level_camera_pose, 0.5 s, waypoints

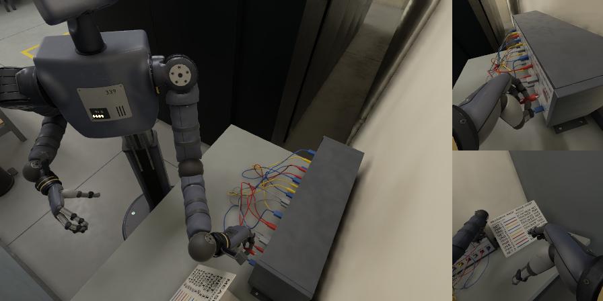R -411 737 354, 89 46 -3, 8 -20 -98, 96, tips 15 -12 123, 21 106 124, 4 106 125, -13 107 122, -28 104 102. L 100 815 253, 41 88 -22, -49 1 -87, 0, tips 17 -35 107, 18 -55 109, 6 -45 62, -10 -43 55, -22 -42 50. Base. Camera 979, 2 77 64, 100 -3 0
R397684338589546497508480402096t500500500i500500500m500500500r500500500l500500500 L525704313541588478451501413000t500500500i500500500m500500500r500500500l500500500 B500500500

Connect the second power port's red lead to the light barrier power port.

R397684338589546497507480402096 L528704311541588477451501413000t502488493i503513491
